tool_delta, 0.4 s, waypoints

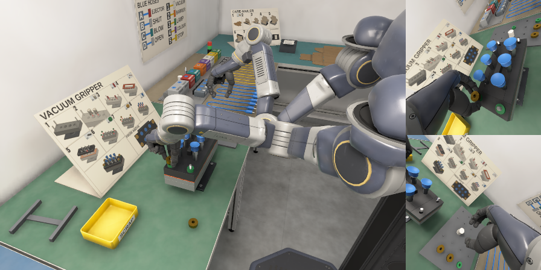R 67 418 864, -1 100 0, -98 -1 20, 32, tips 15 23 124, 24 70 125, 7 70 126, -10 40 66, -21 39 60. L -92 474 559, 0 100 0, 50 0 -87, 22, tips 15 -27 124, 24 -63 126, 6 -65 125, -10 -40 66, -22 -38 59. Base. Camera 1411, 0 57 82, 100 0 0

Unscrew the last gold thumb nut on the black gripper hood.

R500500500500500500499t499501500i500500500m500500500r500500500l500500500 L501500500500499409482t501483495i498508497m500510497r500500497l501499497 B500500500
